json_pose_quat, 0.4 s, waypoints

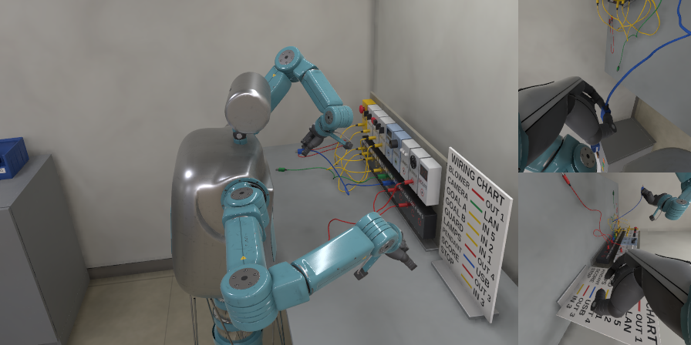R 441 -341 228, 67 1 -74, -1 100 0, 15, tips 17 26 106, 17 68 108, 6 43 74. L 281 215 281, -65 12 -75, -18 -98 1, 5, tips 18 -33 107, 18 -60 108, 7 -45 63. Base. Camera 70 -1213 921, 4 90 -44, 99 -9 -9
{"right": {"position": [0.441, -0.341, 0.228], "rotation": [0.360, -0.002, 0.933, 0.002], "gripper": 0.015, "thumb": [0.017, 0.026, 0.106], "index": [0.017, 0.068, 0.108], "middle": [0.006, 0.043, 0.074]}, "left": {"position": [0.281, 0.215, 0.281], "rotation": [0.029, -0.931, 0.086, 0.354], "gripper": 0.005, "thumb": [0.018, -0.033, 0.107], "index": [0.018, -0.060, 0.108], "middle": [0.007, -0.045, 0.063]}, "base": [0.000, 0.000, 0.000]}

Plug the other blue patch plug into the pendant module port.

{"right": {"position": [0.441, -0.341, 0.229], "middle": [0.006, 0.043, 0.073]}, "left": {"position": [0.310, 0.233, 0.328], "rotation": [0.085, -0.906, 0.227, 0.347], "gripper": 0.000, "thumb": [0.020, -0.044, 0.101], "index": [0.020, -0.048, 0.102], "middle": [0.007, -0.045, 0.062]}}
